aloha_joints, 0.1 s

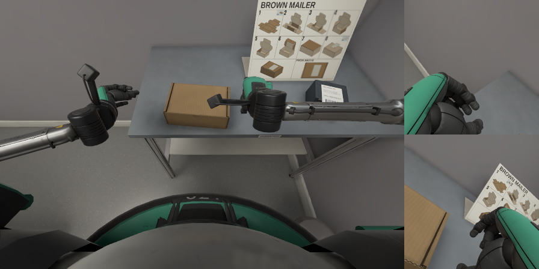R joints 76 55 -96 138 14 -90 96, 428 -135 142, 31 -7 -95, 94 -15 32, 29, tips 15 17 124, 15 79 125, 6 44 74, -10 40 66, -21 39 60. L joints 33 77 -61 138 -5 -69 165, 460 231 154, 73 -46 -51, -49 -87 9, 14, tips 15 -32 124, 21 -61 125, 4 -61 125, -12 -61 122, -28 -64 109. Torso joints 325. Base. Head 0 57. Camera 91 1 514, 50 0 -87, 0 -100 0
[0.568, 1.341, -1.057, 2.416, -0.088, -1.197, 2.880, 0.14, 0.015, -0.032, 0.124, 0.021, -0.061, 0.125, 0.004, -0.061, 0.125, -0.012, -0.061, 0.122, -0.028, -0.064, 0.109, 1.333, 0.955, -1.677, 2.402, 0.241, -1.576, 1.678, 0.31, 0.015, 0.017, 0.124, 0.015, 0.079, 0.125, 0.006, 0.044, 0.074, -0.010, 0.040, 0.066, -0.021, 0.039, 0.060, 0.325, 0.000, 0.000, 0.000, 0.001, 0.999]

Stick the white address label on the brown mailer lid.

[0.568, 1.341, -1.056, 2.417, -0.087, -1.199, 2.879, 0.14, 0.015, -0.032, 0.124, 0.021, -0.062, 0.125, 0.004, -0.061, 0.125, -0.012, -0.061, 0.122, -0.028, -0.064, 0.109, 1.305, 1.140, -1.749, 2.453, 0.049, -1.486, 1.714, 0.18, 0.015, 0.025, 0.124, 0.015, 0.068, 0.125, 0.006, 0.044, 0.074, -0.010, 0.040, 0.066, -0.021, 0.039, 0.061, 0.325, 0.000, 0.000, 0.000, 0.001, 0.998]
